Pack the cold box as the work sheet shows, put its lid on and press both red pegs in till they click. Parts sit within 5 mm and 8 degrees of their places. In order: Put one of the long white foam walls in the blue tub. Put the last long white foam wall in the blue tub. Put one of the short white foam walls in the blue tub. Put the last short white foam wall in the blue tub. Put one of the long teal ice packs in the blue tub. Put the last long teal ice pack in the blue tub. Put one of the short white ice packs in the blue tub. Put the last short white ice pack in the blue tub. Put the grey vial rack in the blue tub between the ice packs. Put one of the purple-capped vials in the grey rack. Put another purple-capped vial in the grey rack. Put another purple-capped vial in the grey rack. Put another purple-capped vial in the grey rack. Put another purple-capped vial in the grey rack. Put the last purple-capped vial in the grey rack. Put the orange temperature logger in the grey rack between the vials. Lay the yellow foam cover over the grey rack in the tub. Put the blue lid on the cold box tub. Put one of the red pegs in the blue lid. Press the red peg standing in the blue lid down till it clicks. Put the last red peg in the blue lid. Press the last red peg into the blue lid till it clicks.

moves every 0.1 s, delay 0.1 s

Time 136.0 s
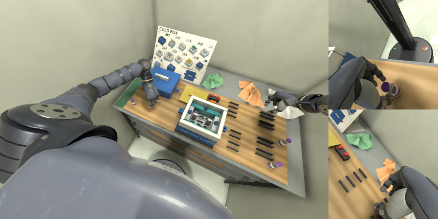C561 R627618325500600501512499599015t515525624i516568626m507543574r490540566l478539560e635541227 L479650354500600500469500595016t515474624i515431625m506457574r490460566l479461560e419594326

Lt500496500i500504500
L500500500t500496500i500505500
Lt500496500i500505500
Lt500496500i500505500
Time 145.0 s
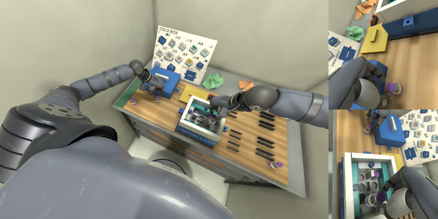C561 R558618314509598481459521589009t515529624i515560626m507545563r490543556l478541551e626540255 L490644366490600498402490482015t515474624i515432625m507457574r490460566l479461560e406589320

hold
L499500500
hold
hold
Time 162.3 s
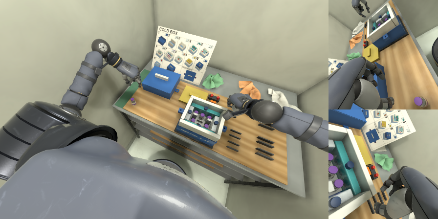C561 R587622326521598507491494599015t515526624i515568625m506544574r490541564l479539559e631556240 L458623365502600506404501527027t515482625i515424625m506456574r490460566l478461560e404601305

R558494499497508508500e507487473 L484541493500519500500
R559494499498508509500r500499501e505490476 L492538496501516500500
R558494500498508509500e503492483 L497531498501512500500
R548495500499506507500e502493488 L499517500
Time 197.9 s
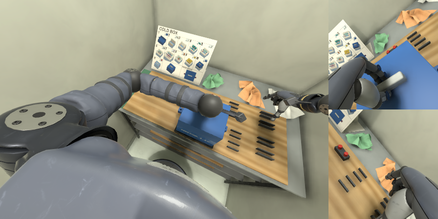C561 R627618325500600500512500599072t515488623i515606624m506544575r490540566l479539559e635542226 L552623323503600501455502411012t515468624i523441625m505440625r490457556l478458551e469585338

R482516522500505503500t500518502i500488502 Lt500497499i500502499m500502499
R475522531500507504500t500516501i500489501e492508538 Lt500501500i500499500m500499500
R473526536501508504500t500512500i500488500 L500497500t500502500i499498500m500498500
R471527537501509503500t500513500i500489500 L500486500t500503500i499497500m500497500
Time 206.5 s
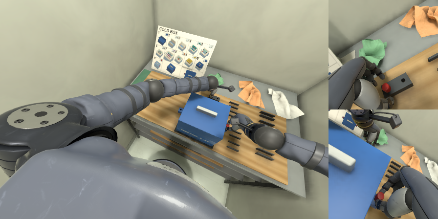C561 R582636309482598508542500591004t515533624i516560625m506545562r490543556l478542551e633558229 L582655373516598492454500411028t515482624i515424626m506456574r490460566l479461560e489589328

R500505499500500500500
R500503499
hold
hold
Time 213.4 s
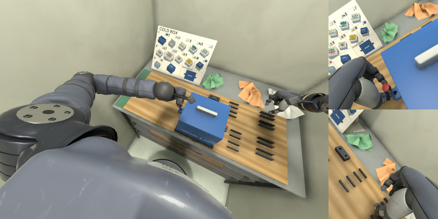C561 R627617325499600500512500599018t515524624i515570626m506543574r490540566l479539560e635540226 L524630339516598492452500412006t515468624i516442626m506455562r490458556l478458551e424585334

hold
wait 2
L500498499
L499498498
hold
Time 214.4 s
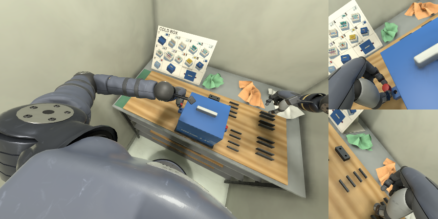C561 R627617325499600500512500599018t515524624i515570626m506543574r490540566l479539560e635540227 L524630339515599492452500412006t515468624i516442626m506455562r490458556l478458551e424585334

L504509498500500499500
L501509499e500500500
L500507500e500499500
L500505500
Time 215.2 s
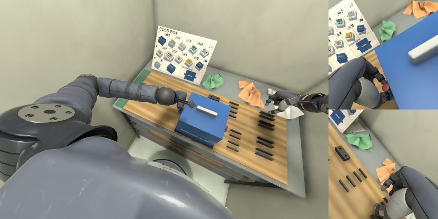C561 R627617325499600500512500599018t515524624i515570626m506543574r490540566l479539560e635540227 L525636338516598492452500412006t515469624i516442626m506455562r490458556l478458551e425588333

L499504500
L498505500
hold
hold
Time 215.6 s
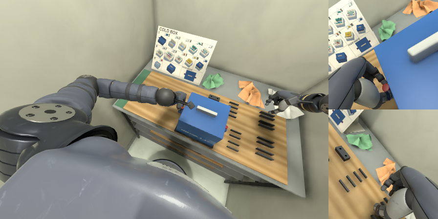C561 R627617325499600500512500599018t515524624i515570626m506543574r490540566l479539560e635540227 L525637338516598492452501412006t516469624i516442626m506455562r490458556l478458551e425588333

L500502500
hold
Lt501487496i502513496r500499500
Lt500496499i501504499
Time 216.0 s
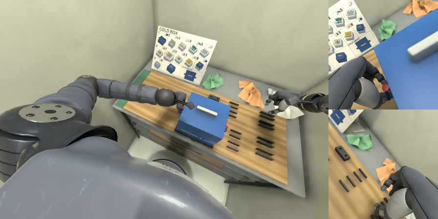C561 R627617325499600500512500599018t515524624i515570626m506543574r490540566l479539560e635540227 L525637338516598492452501412006t516469624i516442626m506455562r490458556l478458551e425588333

L499500501t500501500i500499500r500501500
Lt500502500i500498500r500501500
L500500500t500503500i499497500
Lt500504500i499496500
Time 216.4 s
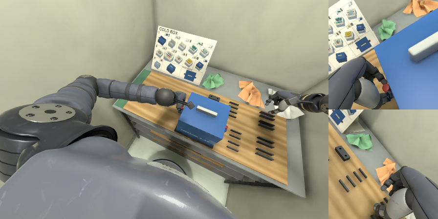C561 R627617325499600500512500599018t515524624i515570626m506543574r490540566l479539560e635540227 L525637338516598492452501412010t515471624i516439626m506455562r490458556l478458551e425588333

L500498500t500507500i499491500m500501505r500500503l500502504
L500491499t500504500i500493499m500502507r500501504l500501503
L499485497m500503506r500501508l501502506
L495489492500502501500t500499500m500500505l501500503
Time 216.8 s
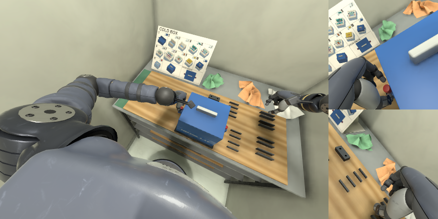C561 R627617325499600500512500599018t515524624i515570626m506543574r490540566l479539560e635540227 L525635337516598492452501412018t515476624i515432625m506456568r490459560l478460554e425588333

L492496487500503501500m500500505l500500503
L493503488m500499504r500500502l500500502
L496507493500501500500
L499509497
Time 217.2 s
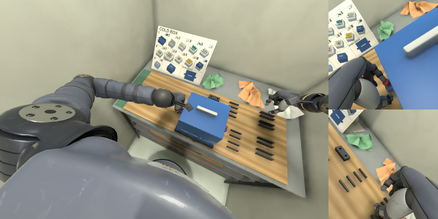C561 R627617325499600500512500599018t515524624i515570626m506543574r490540566l479539560e635540227 L522634333515598491450500414017t515476624i515431625m506457573r490459565l478460558e423587333

L499510499m500500501l500500501
L499513499i500500501
L499515498
L499512498l501501501
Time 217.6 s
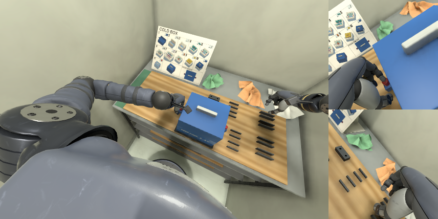C560 R627617325499600500512500599018t515524624i515570626m506543574r490540566l479539560e635541227 L522636333516598493449502414017t515475624i515431625m506457574r490460566l478460559e422588332

hold
hold
L496495499i499500501e499493505
L493479503497501502500
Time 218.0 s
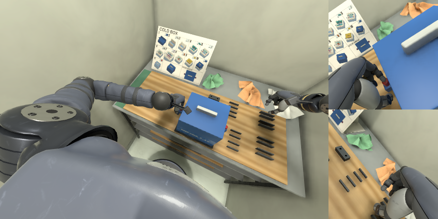C560 R627617325499600500512500599018t515524624i515570626m506543574r490540566l479539560e635540227 L522636333516598493449502414017t515475624i515430626m506457574r490460566l479461560e422589332

L493467516499502502500
L490466528501504503500i500501499
L489477541502507503500
L489488551502508504500
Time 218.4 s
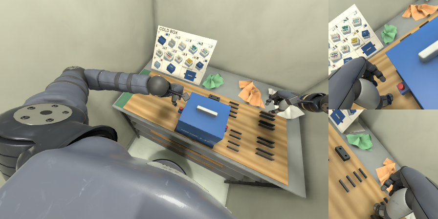C560 R627617325499600500512500599018t515524624i515570626m506543574r490540566l479539560e635540227 L517622345511599493444500417017t515475624i515431625m506457574r490460566l479461560e417577336

L491493554503509504500
L492493554504509504500
L491493554504509504500e501484506
L491494552504508504500
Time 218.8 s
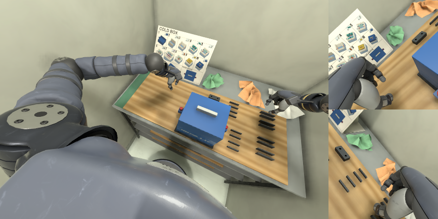C561 R627617325499600500512500599018t515524624i515570626m506543574r490540566l479539560e635540226 L513619368504600496433500426017t515475624i515431625m506457574r490460566l479461560e415569337

L492495544504507503500
L495496533503506502500
L497498519
hold
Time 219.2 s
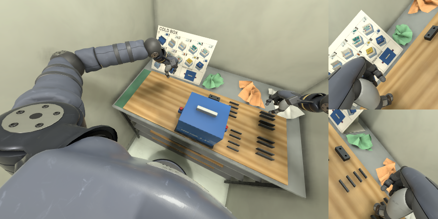C561 R627617325499600500512500599018t515524624i515570626m506543574r490540566l479539560e635540226 L511618383500600500427500432017t515475624i515431625m506457574r490460566l479461560e417567339

hold
hold
hold
R500500500 L500500500
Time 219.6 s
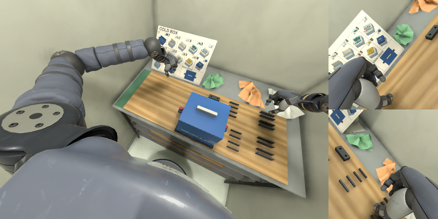C561 R627617325499600500512500599018t515524624i515570626m506543574r490540566l479539560e635540227 L511618384501600500427500432017t515475624i515431625m506457574r490460566l479461560e417567339

hold
hold
hold
hold
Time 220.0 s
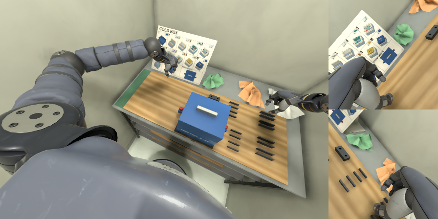C561 R627617325499600500512500599018t515524624i515570626m506543574r490540566l479539560e635540226 L511618384501600500427500432017t515475624i515431625m506457574r490460566l479461560e417567339

hold
hold
hold
hold
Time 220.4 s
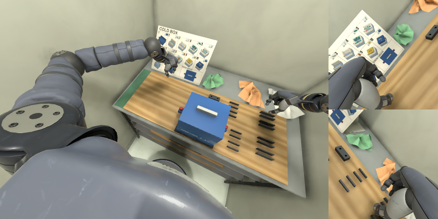C561 R627617325499600500512500599018t515524624i515570626m506543574r490540566l479539560e635540226 L511618384501600500427500432017t515475624i515431625m506457574r490460566l479461560e417567339

done
